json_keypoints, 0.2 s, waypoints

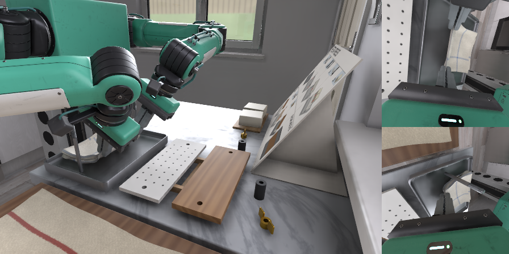R 431 -309 840, -49 24 -84, -87 -2 50, 3. L 433 -197 843, -48 -24 -85, -87 -1 49, 2. Base. Camera 793 -641 1089, -39 83 -39, 90 43 1
{"right": {"points": [489.5, -337.7, 941.3, 441.0, -309.1, 834.6, 421.4, -309.5, 845.9]}, "left": {"points": [489.7, -168.3, 944.8, 422.9, -197.5, 848.8, 442.2, -197.2, 837.9]}, "base": [0.0, 0.0, 0.000]}

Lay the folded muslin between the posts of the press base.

{"right": {"points": [512.2, -335.1, 925.0, 472.2, -307.7, 813.1, 434.5, -307.7, 835.0]}, "left": {"points": [512.6, -166.7, 926.2, 435.6, -195.9, 836.2, 473.9, -195.9, 814.3]}}
